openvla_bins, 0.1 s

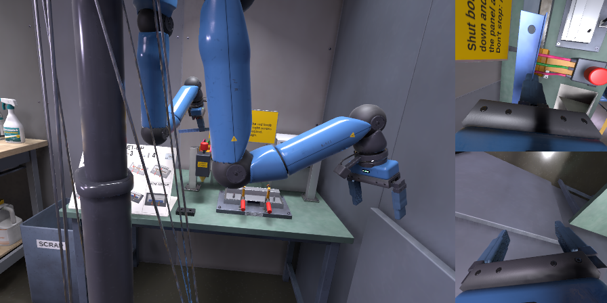R 378 136 590, 28 92 27, -46 -12 88, 94. L -129 -115 1175, 13 83 54, -8 55 -83, 1. Base. Camera 528, 8 -97 -25

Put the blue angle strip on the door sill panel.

128 128 128 128 128 128 255 146 129 124 130 129 130 0 128 128 128
